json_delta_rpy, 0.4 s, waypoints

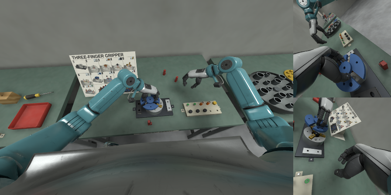R 465 -302 171, 0 0 -100, 64 77 -1, 29, tips 15 25 125, 24 69 126, 6 69 126. L 400 -50 139, 0 0 -100, -15 99 0, 39, tips 16 -19 124, 25 -73 126, 5 -74 124. Base. Camera 96 -6 651, 53 -4 -85, -8 -100 0

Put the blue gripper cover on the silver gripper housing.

{"right": {"position": {"x": -0.1, "y": 0.1, "z": 0.0}, "rotation": {"roll": 0.1, "pitch": 0.0, "yaw": 0.0}, "thumb": {"thumb_x": 0.1, "thumb_y": -0.3, "thumb_z": 0.0}, "index": {"index_x": 0.0, "index_y": 0.1, "index_z": 0.0}, "middle": {"middle_x": 0.0, "middle_y": 0.1, "middle_z": 0.0}}, "left": {"position": {"x": 7.5, "y": -29.4, "z": -25.5}, "rotation": {"roll": -0.3, "pitch": -0.3, "yaw": 0.0}, "grip": 0.25, "thumb": {"thumb_x": 3.5, "thumb_y": -30.9, "thumb_z": -9.0}, "index": {"index_x": -2.8, "index_y": 19.4, "index_z": -5.1}, "middle": {"middle_x": 0.0, "middle_y": 12.3, "middle_z": -3.9}}, "base": {"forward": 0.0, "left": 0.1, "turn_left": 0.0}}
